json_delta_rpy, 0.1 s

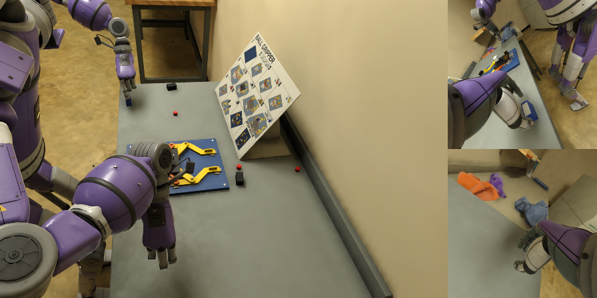R 341 -361 929, 0 0 -100, 2 -100 0, 28, tips 15 25 124, 24 68 125, 6 69 125, -10 40 66. L 234 320 897, 0 -1 -100, -14 99 -1, 35, tips 15 -12 124, 15 -81 125, 6 -44 74, -10 -40 66. Base. Camera 343 -684 1575, 21 68 -70, 97 -20 10

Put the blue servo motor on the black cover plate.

{"left": {"position": {"x": 0.6, "y": -1.0, "z": -6.0}, "rotation": {"roll": 0.5, "pitch": 0.2, "yaw": 0.0}}}
